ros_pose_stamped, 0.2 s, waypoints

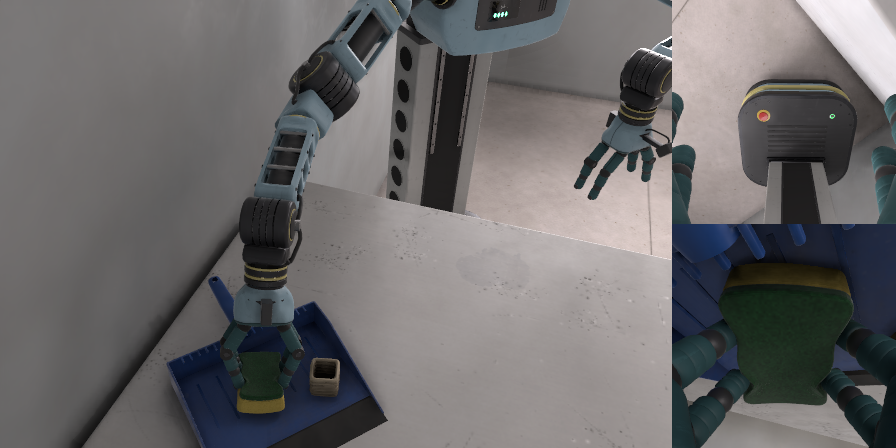R 519 -708 42, 39 -27 -88, 32 94 -14, 45, tips 19 -29 132, 19 32 131, -19 32 132, -19 -30 132. L 411 51 82, 0 0 -100, 0 -100 0, 112, tips 19 66 131, 19 -66 131, -19 -66 131, -19 66 131. Camera 1074 -856 789, -69 33 -64, 43 90 0
right_pose: {position: {x: 0.5189, y: -0.7078, z: 0.0425}, orientation: {x: 0.141, y: 0.959, z: -0.107, w: 0.222}}
right_gripper: {position: 0.0454}
right_thumb: {thumb_x: 0.0185, thumb_y: -0.0293, thumb_z: 0.1318}
right_index: {index_x: 0.0186, index_y: 0.0323, index_z: 0.1315}
right_middle: {middle_x: -0.0186, middle_y: 0.0315, middle_z: 0.1318}
right_ring: {ring_x: -0.0186, ring_y: -0.0304, ring_z: 0.1316}
left_pose: {position: {x: 0.4105, y: 0.0507, z: 0.0820}, orientation: {x: -1.000, y: 0.000, z: 0.001, w: 0.001}}
left_gripper: {position: 0.1117}
left_thumb: {thumb_x: 0.0186, thumb_y: 0.0661, thumb_z: 0.1310}
left_index: {index_x: 0.0186, index_y: -0.0661, index_z: 0.1310}
left_middle: {middle_x: -0.0186, middle_y: -0.0661, middle_z: 0.1310}
left_ring: {ring_x: -0.0186, ring_y: 0.0662, ring_z: 0.1310}

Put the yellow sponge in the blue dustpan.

right_pose: {position: {x: 0.5191, y: -0.7072, z: 0.0408}, orientation: {x: 0.141, y: 0.959, z: -0.108, w: 0.221}}
right_gripper: {position: 0.0303}
right_thumb: {thumb_x: 0.0185, thumb_y: -0.0258, thumb_z: 0.1311}
right_index: {index_x: 0.0186, index_y: 0.0262, index_z: 0.1308}
right_middle: {middle_x: -0.0186, middle_y: 0.0270, middle_z: 0.1313}
right_ring: {ring_x: -0.0186, ring_y: -0.0265, ring_z: 0.1308}
left_pose: {position: {x: 0.4104, y: 0.0508, z: 0.0820}, orientation: {x: -1.000, y: 0.000, z: 0.001, w: 0.001}}
